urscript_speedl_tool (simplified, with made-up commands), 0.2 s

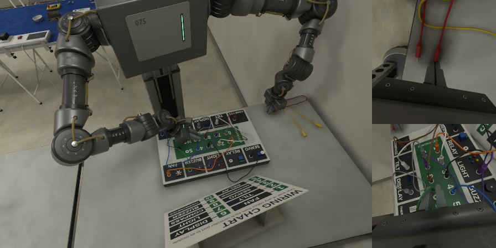R 2 752 451, 68 73 8, 12 0 -99, 11. L 384 816 626, 0 100 -1, 33 -1 -95, 2. Base. Camera 831, -5 82 57, 100 6 0

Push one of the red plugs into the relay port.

right: speedl(in_tool([-0.012, -0.003, -0.020, 0.00, 0.00, 0.00]), a=5)
right: rq_move(255)
left: speedl(in_tool([0.000, 0.000, 0.000, 0.00, 0.00, 0.00]), a=5)
left: rq_move(255)
set_base([0.000, 0.000, 0.00])
